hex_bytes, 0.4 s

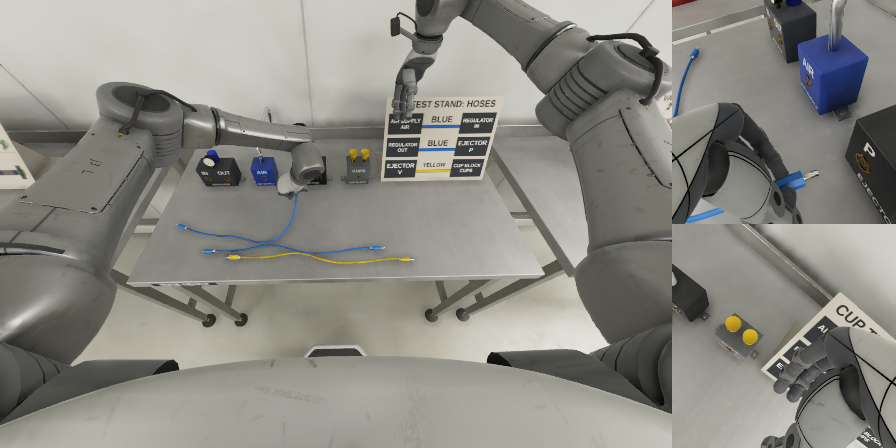R 187 341 600, 3 86 -51, -6 52 86, 43, tips 14 21 134, 25 80 135, 7 80 135, -11 81 131. L -138 606 559, 21 91 36, 97 -24 2, 0, tips 18 -39 122, 19 -63 122, 7 -49 68, -11 -46 60. Base. Camera 1507, 0 83 56, 100 0 0

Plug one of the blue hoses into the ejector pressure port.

7FD80580180080080096D80080080080080080080080080080080080086E7DA91F7EC7FC7F2FFA8147957AA81D85D796800800800800800800800800800
